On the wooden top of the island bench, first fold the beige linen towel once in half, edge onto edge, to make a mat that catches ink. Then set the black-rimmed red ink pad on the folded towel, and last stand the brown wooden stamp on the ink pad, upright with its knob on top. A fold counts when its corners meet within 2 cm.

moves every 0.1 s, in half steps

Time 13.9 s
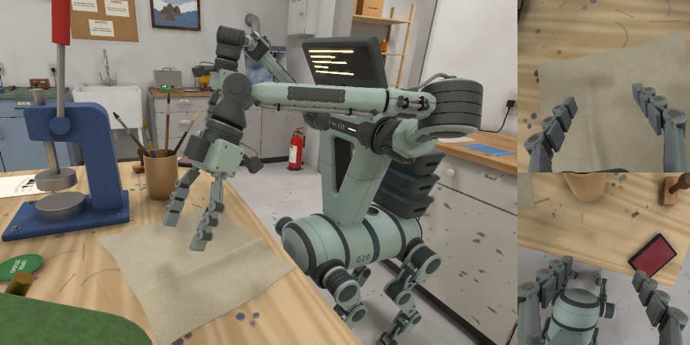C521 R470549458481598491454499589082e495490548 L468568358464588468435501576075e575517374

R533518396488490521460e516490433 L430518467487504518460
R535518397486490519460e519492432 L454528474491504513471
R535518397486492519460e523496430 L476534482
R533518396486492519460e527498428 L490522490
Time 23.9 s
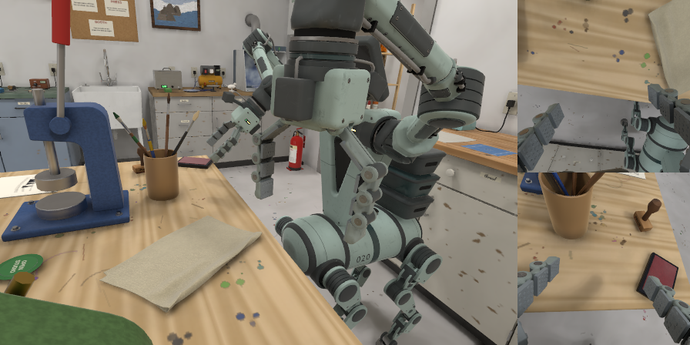C521 R465563457430571490481494598116e497489540 L513542328499600500430499571116e577513375

R447504597496532499500e494500560
R447506597496532499500e492506559
R448512596496532499500e493508557
R453522589496530502500
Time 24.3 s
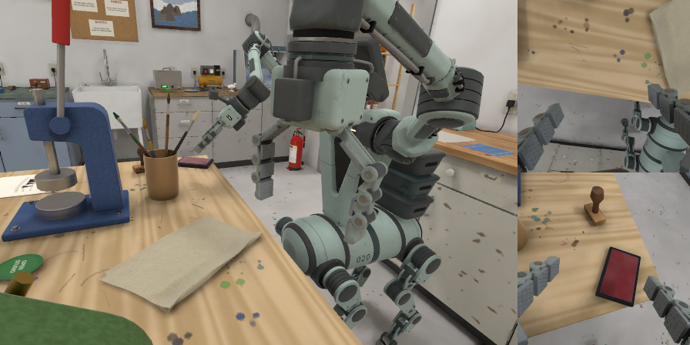C521 R454565479430571504504499600116e496490554 L513542328500600500430500571116e577513376

R464540567497522500500
R480556542500514500500
R490556520
R496548505500502500500
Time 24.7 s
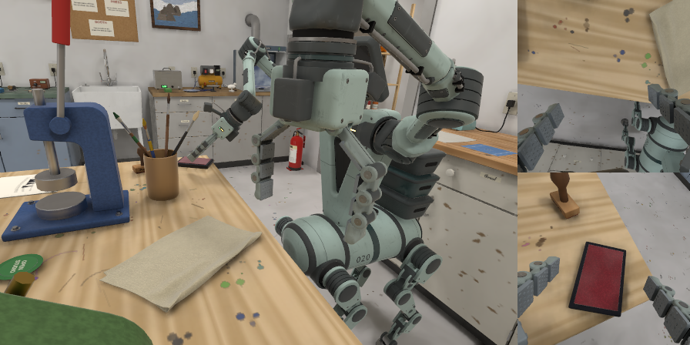C521 R450576487430571510513499599116e492495557 L513542327500600500430500571116e577513376

R500526500
hold
hold
hold
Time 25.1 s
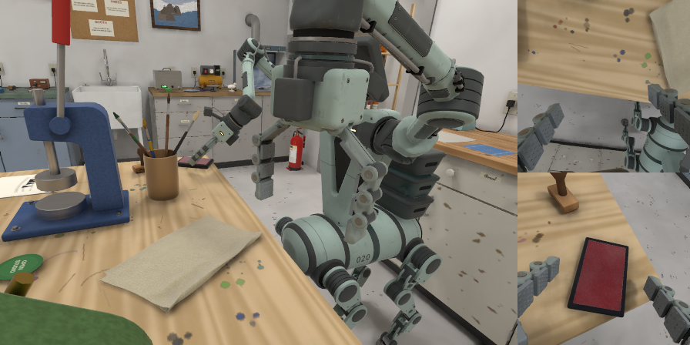C521 R450578487430571510513500599116e491496557 L513542327500600500430500571116e577513376

R498504499499500502460
R498506496499502502460
R500504497502502501460
hold
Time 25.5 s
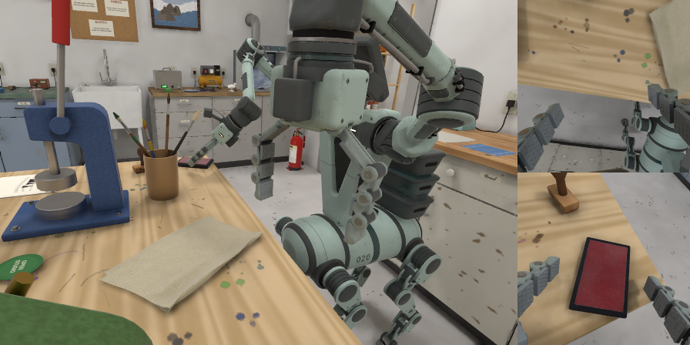C521 R450579486430570510514500599115e491496555 L513542327500600500430500571116e577513376

hold
R499502502498500499460
R500502500498500499460
R500500500500500500473
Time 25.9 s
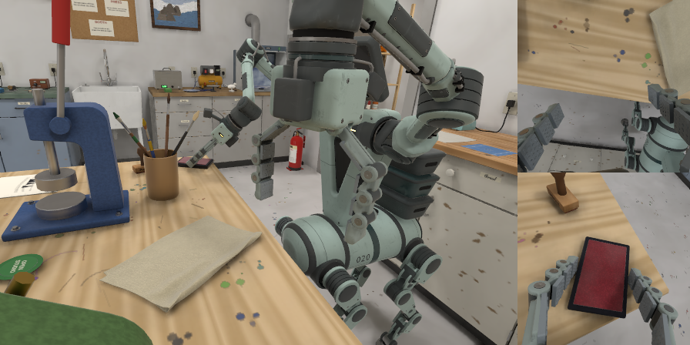C521 R450579486430571510514500599075e491497555 L513542327500600500430500571116e577513376

hold
hold
hold
R501468496500498500500
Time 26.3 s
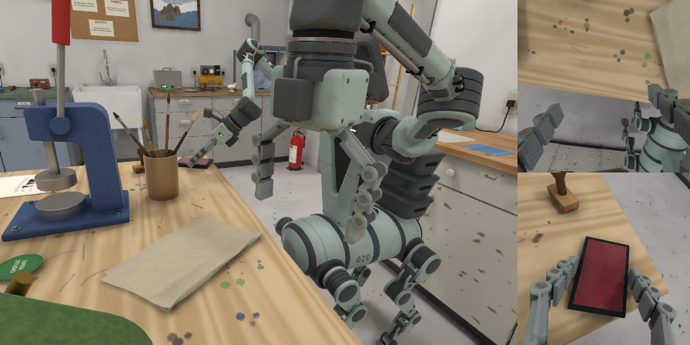C521 R450579486430571510514500599074e491496555 L513542327500600500430500571116e577513376

R505438486500494500500e523472512
R522436456500486500500
R538454427500476500500
R545474407500470500500
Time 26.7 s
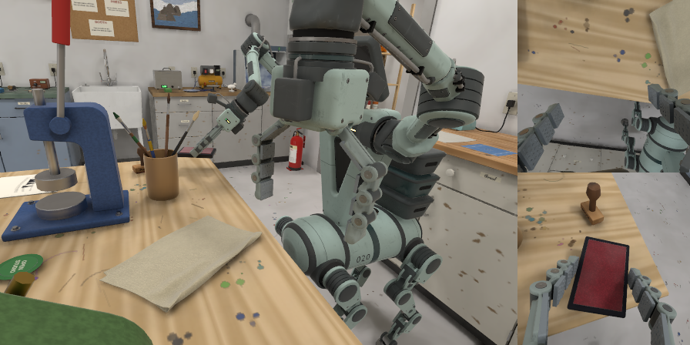C521 R456567474429571500501500600074e495491554 L513542327500600500430500571116e577513376

R547488401499468502500 L500500500
R550498400499466502500e505496445
R549502398500466500500e505500445
R550502400500466500500e503506448
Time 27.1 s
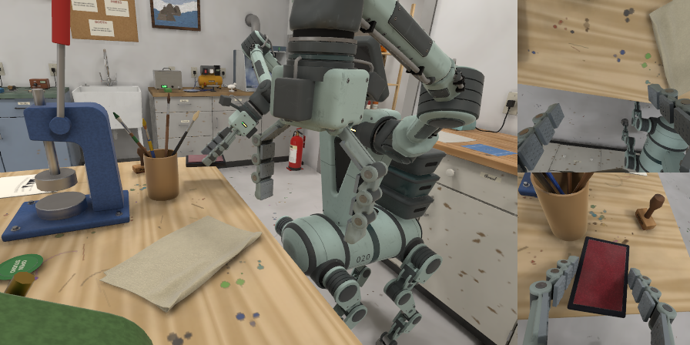C521 R466566452431571484476499597074e496491542 L513542327500600500430500571116e577513376

R547504401498466499500e502508450
R545504400498464499500
R541504396498464499500
R523500393497466500500
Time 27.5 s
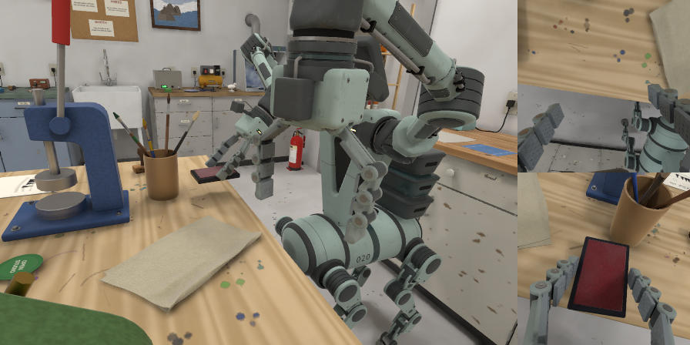C521 R475567429438571466452500587074e496494529 L513542327500600500430500571116e577513376

R505496390497466500500
R495496390500466500500
R494494389499464502500e495536449
R494494389497464500500e497538449
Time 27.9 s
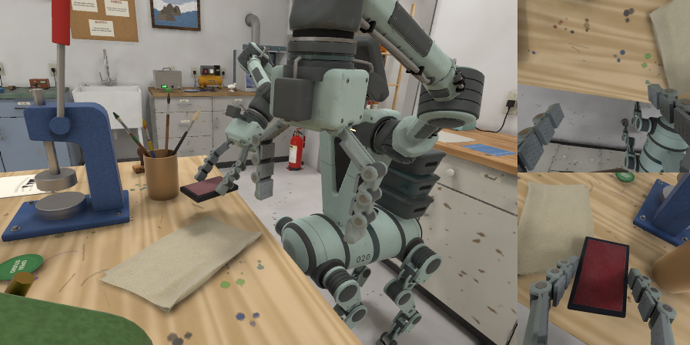C521 R475566404449571452430499572074e494501518 L513542327500600500430500571116e577513375

R492496391497466500500
R492498391497466500500
R494502389497466500500
R494510392497468500500
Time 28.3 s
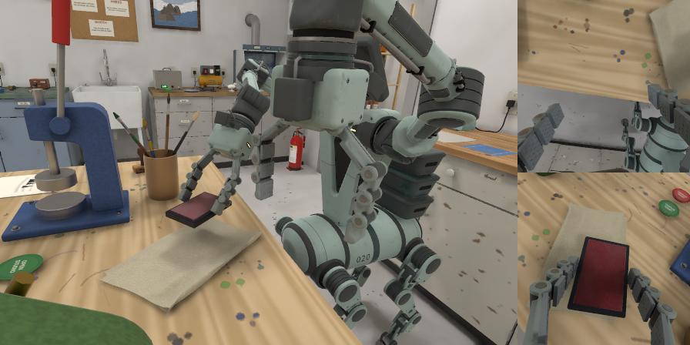C521 R473566380464572440414500552074e494514504 L513542327500600500430500571116e577513376

R493520401496470502500
R493536428496478502500
R495552459499488502500
R497548480499494502500
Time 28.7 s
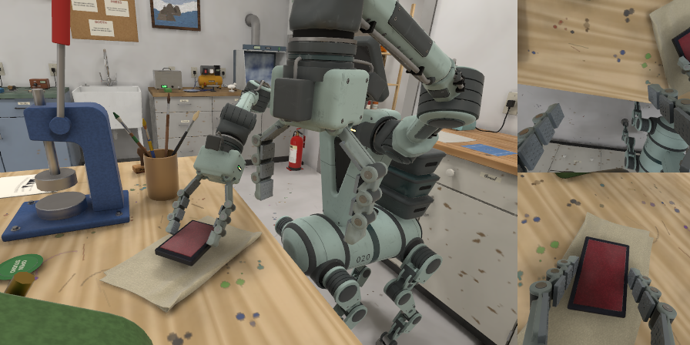C521 R473575366473571435408500539074e498528491 L513542327500600500430500571116e577513376

R499538494
R497520500
hold
hold
hold
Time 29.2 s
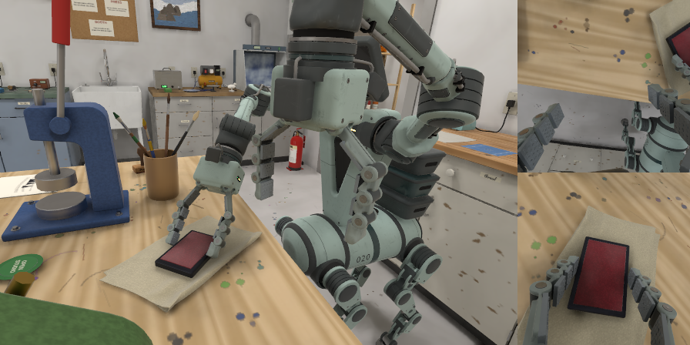C521 R472579366473571435408500538074e498531490 L513542327500600500430500571116e577513376

hold
R499500502500500500514
hold
hold
hold
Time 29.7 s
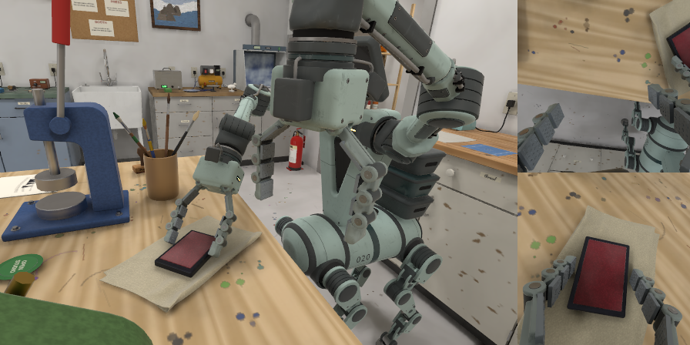C521 R472579366473571435408500538087e497531491 L513542327500600500430500571116e577513376

hold
hold
R502496501
R502474504
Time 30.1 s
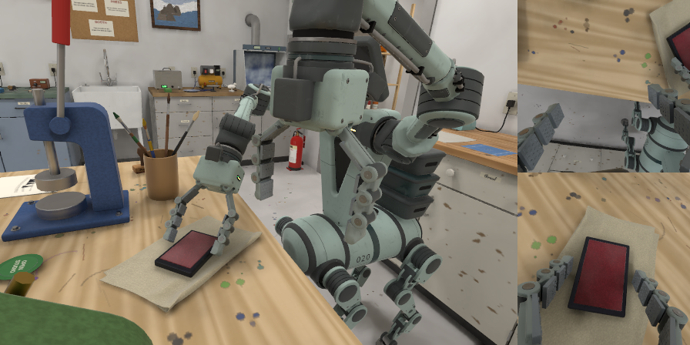C521 R472578366473571435408500538088e497531491 L513542327500600500430500571116e577513376

R501450513500502500500
R500448544499506502500
R503458578497510500500
R500472599497512500500
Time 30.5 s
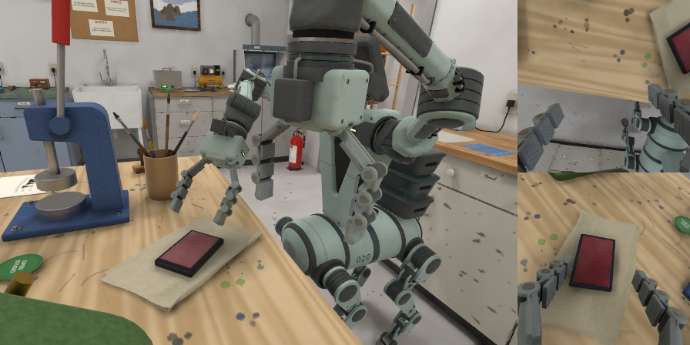C521 R473567379468569435410500544088e493521501 L513542328500600500430500571116e577513376

R502486603499512502500
R501494604499512502500e481442588
R498496605500512500500 L500500500
R497498606500514500500
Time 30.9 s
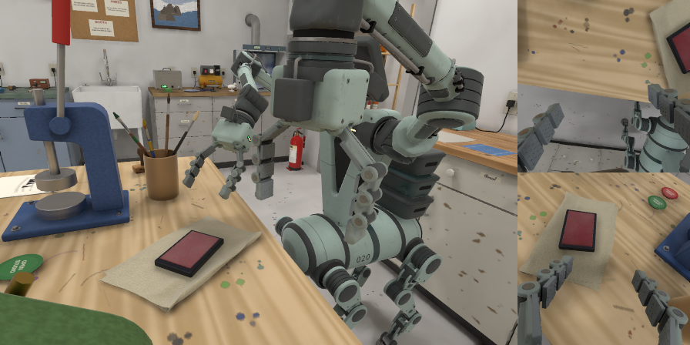C521 R473566402461567437415499552088e488508521 L513542328500600500430500571116e576513376

R494500607500514500500
R488498605500512500500
R481496605500510500500
R466494599
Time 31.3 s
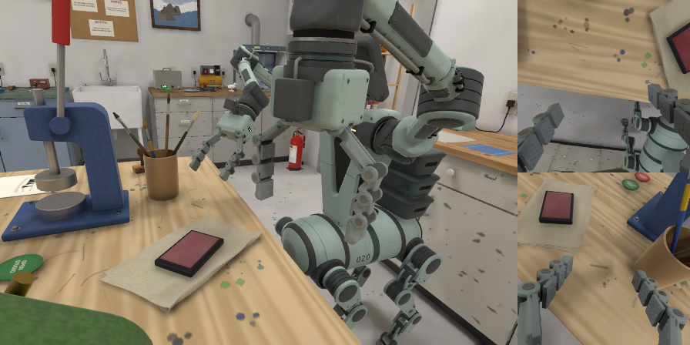C521 R470564425456566439419500559088e486503541 L514542327500600500430500571116e577513376

R452492591503504500500e496498591
R437486580e500502586
R428480572501500498500e499512580
R422478570e500518579
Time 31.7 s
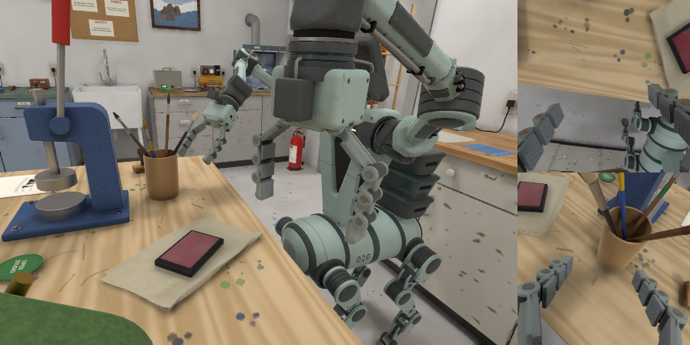C521 R456561442456567440419500559088e485505561 L513542327500600500430500571116e577513376

R422474570500500500500e503520574
R425472569e505522568
R425472569499502502500e506522564
R425474569e507524559
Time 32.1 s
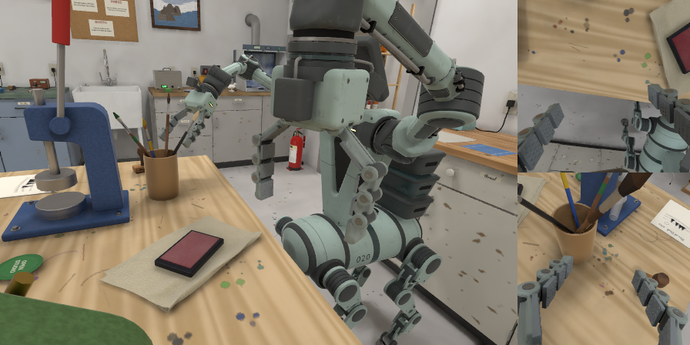C521 R440555458455566440420500559088e486510576 L513542327500600500430500571116e577513376

R427476571497502500500e509526553
R426480568e508526547
R425486562499502502500e503526534
R432508542e495524516
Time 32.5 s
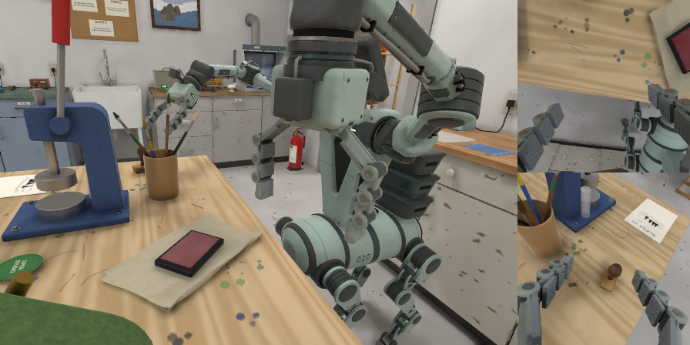C521 R424551473455565439420501560088e488516586 L514542328500600500430500571116e577513376

R444532519499502502500e490522500
R462540497
R479534488
R493518490
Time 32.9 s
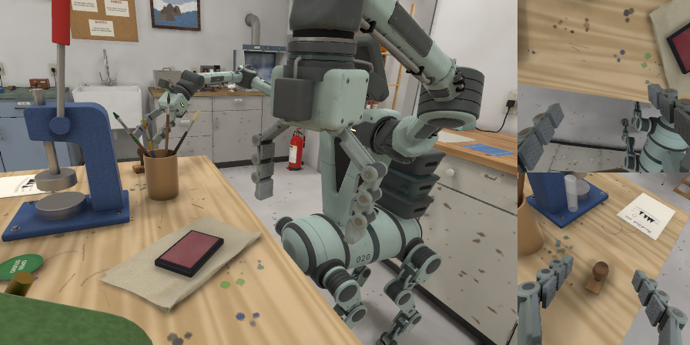C521 R417559472454564439420501560088e485520585 L513542327500600500430500571116e577513375

R498506496
hold
hold
R496522492500500500468
R492542484
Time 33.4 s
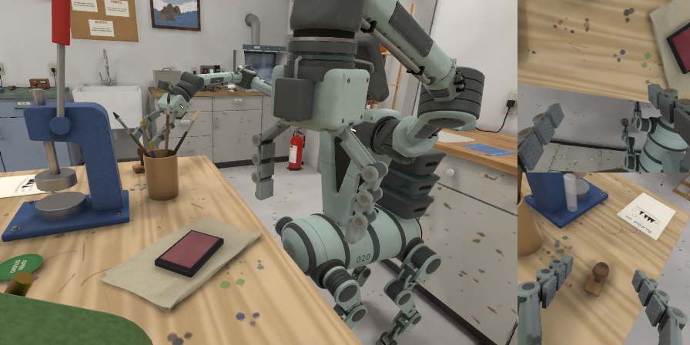C521 R416561471454564439420500560088e484521584 L514542327500600500430500571116e577513375

R492546484502498501500
R493536490
R496520495
hold
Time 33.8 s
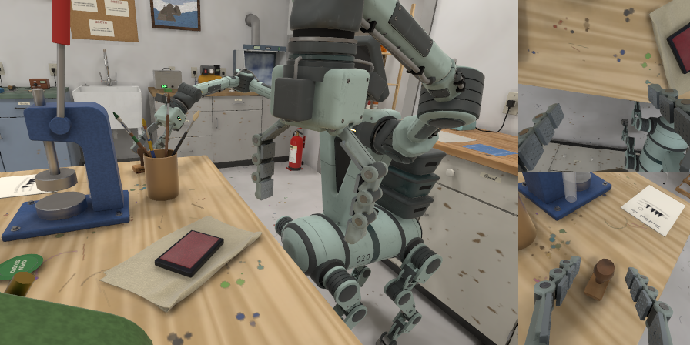C521 R414569469454565439420499560062e482523581 L513542327500600500430500571116e577513375

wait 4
R500500500500500500460
R500500500500500500460
R500500500500500500460
hold
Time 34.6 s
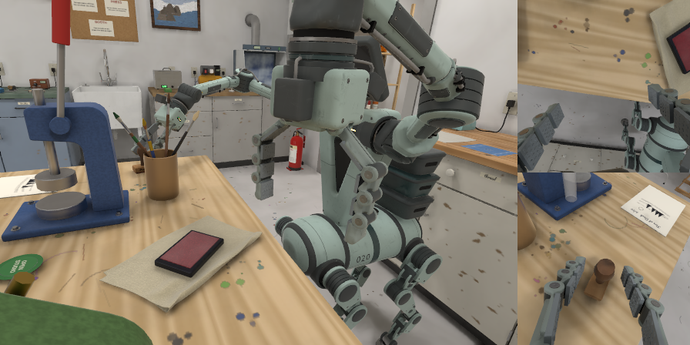C521 R415569469454564439420499560056e482523581 L513542327500600500430500571116e577513375

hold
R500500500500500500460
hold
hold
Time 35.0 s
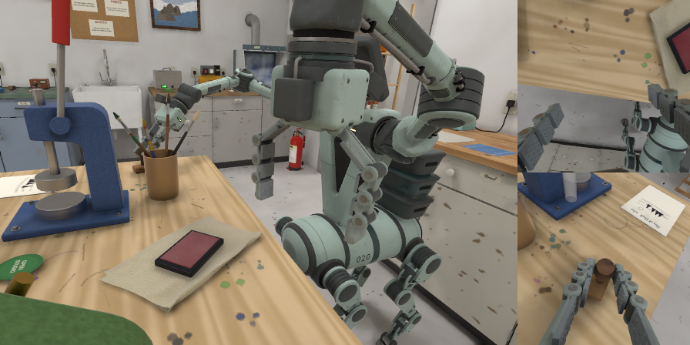C521 R415569469454564439420499560028e482523581 L513542327500600500430500571116e577513375

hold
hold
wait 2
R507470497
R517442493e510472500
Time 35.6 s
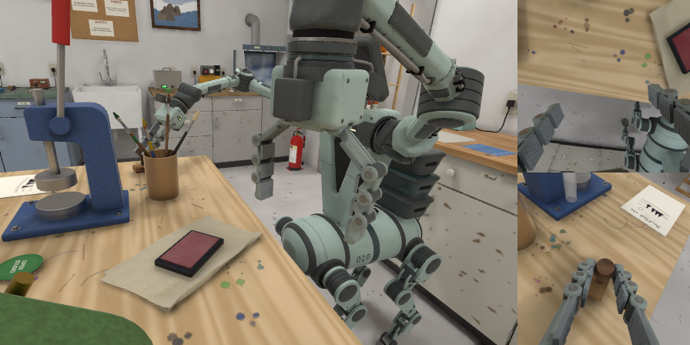C521 R415566468454564439420500560028e483522581 L513542327500600500430500571116e577513375

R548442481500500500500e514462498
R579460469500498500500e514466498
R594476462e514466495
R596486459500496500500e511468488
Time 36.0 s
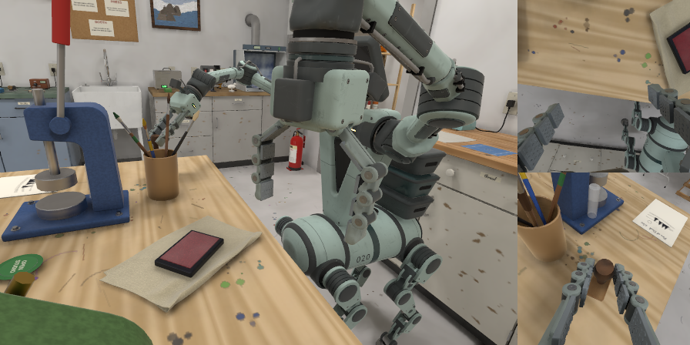C521 R430557462454564438419499559030e486514581 L513542327500600500430500571116e577513376

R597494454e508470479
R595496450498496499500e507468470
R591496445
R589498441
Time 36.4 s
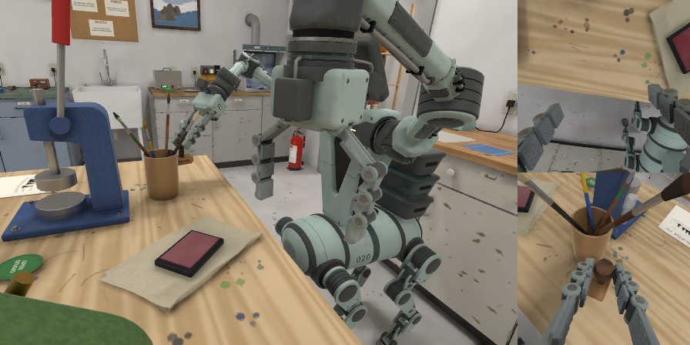C521 R451555451455564437418500558030e487507574 L514542328500600500430500571116e577513376

R584500432501496498500
R575500423
R564502415e506472410
R552500407e509476403
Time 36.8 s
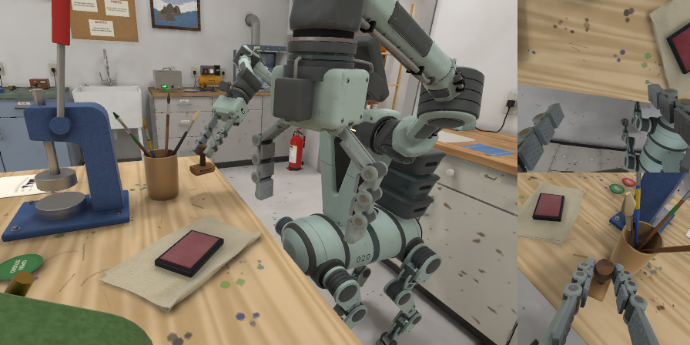C521 R467556434457565437417500556028e487501556 L513542328500600500430500571116e577513376

R539500402499498502500e508488400
R529502398498496499500e508500400
R521500396498492499500
R512496395497490500500
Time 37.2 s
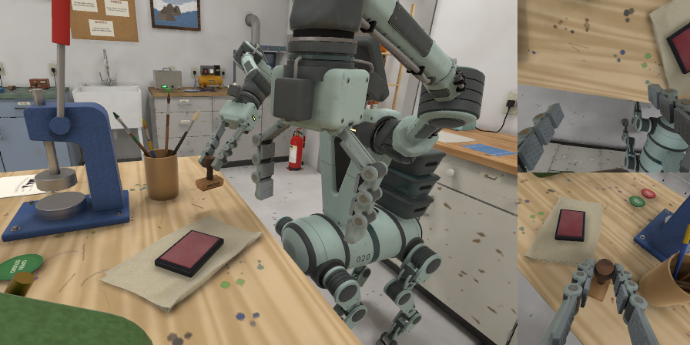C521 R474556412459565436416500554027e489500534 L513542327500600500430500571116e577513375

R505496395497488500500
R498494393499486502500
R494494392499482502500
R491494393497478500500
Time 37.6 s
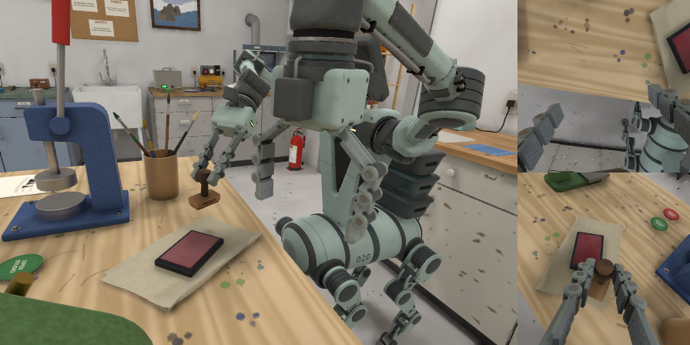C521 R475555388466565432410500545027e491508514 L514542327500600500430500571116e577513375

R486498396497478500500
R485506405496478502500
R488526432496484502500
R489544460496490502500
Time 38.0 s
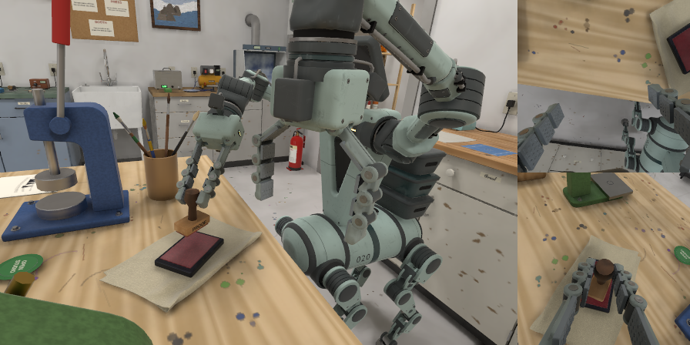C521 R473557368477565428405501530027e495523497 L513542327500600500430500571116e577513375

R493542483
R495534496
R496518502
hold
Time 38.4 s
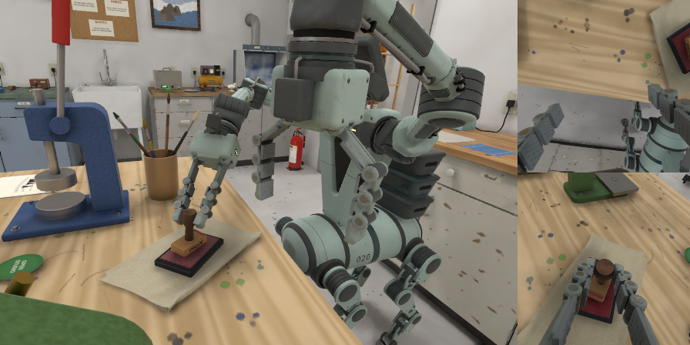C521 R472564366478563426404500528027e494527496 L514542327500600500430500571116e577513375

hold
hold
R497504500502500501540
R497504500502500501540
R499504502502500501540
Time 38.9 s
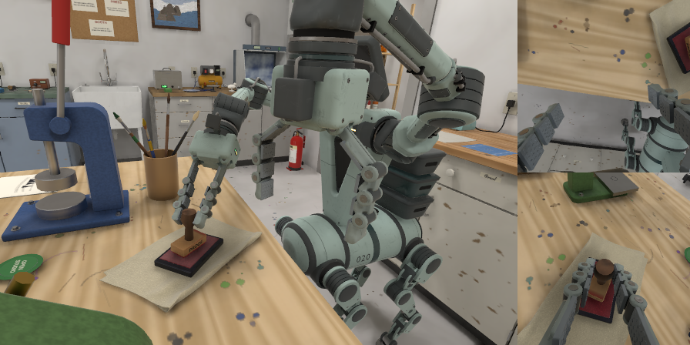C521 R472564366478564426404500528027e494527495 L514542328500600500430500571116e577513375

R499504502502500501540
R500502500500500500540
R500500500
hold
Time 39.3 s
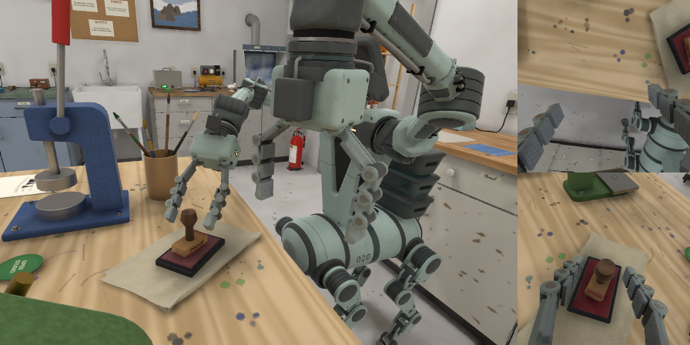C521 R472565366478564426404500528069e494527495 L514542327500600500430500571116e577513375

hold
R503492510
R507476527
R513456544
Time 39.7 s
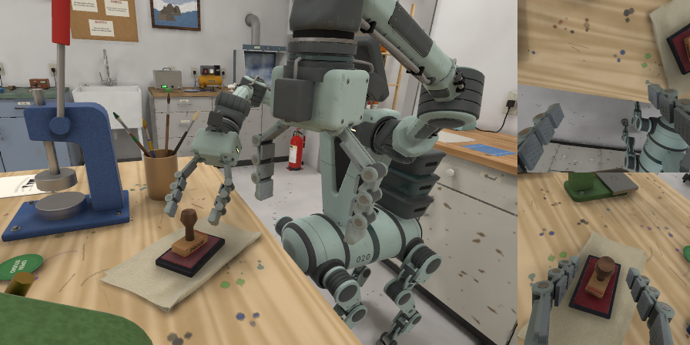C521 R473562368478564426404500529072e493525499 L513542327500600500430500571116e577513375

R520438554
R528428550
R532424538e506446536
R533430526
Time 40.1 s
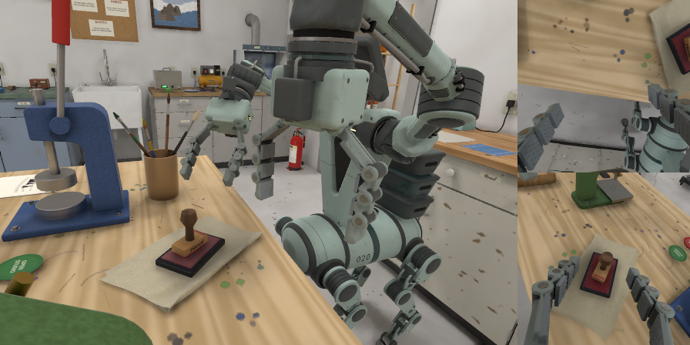C521 R478548379478563426404500529072e491513509 L513542328500600500430500571116e577513376

R528440520
R518460513
R506482505
hold
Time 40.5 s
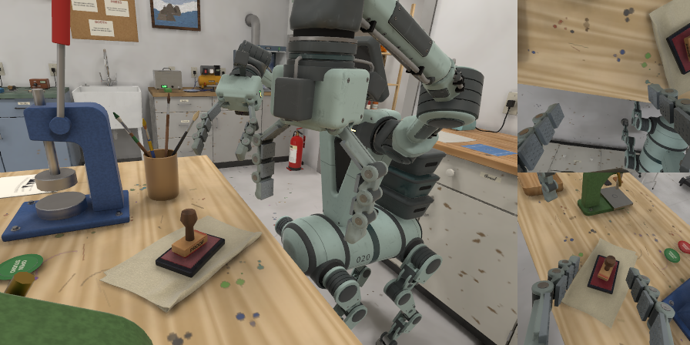C521 R483539382478564426404500529072e493508511 L514542328500600500430500571116e577513376

hold
hold
hold
R500500500
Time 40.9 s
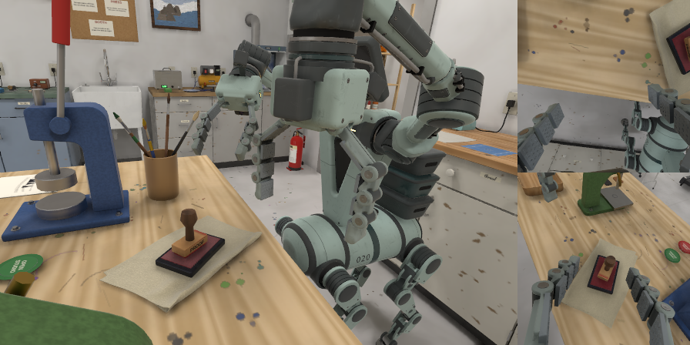C521 R483539382478564426404500528072e493508511 L513542327500600500430500571116e577513376

hold
hold
hold
hold
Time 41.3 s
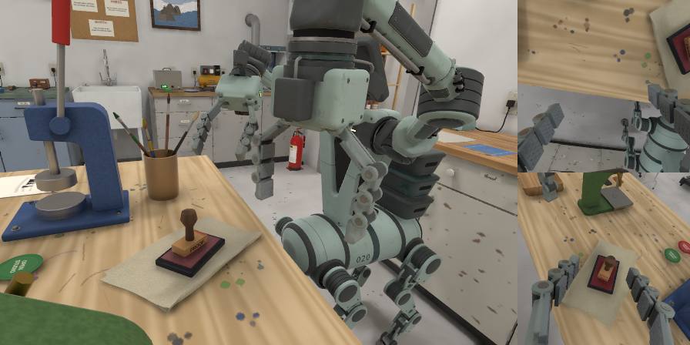C521 R483539382478564426404500528072e493508511 L513542327500600500430500571116e577513376

done
